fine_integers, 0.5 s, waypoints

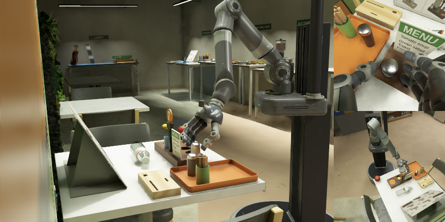R 469 383 817, 45 50 -74, 74 -67 1, 58, tips 0 -41 175, 30 39 178, 0 40 178, -30 39 178. Base. Camera 482 1779 1214, 7 -98 -18, -100 -7 -3
46921,38260,81675,-24512,-10993,-9556,5791,0,-4135,17543,3034,3875,17809,0,3986,17811,-3034,3878,17827,0,0,0

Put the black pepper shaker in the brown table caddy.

46743,39906,86583,-24465,-11005,-9393,5892,0,-4172,17540,3034,3922,17815,0,3999,17803,-3034,3874,17830,-7,2,-4
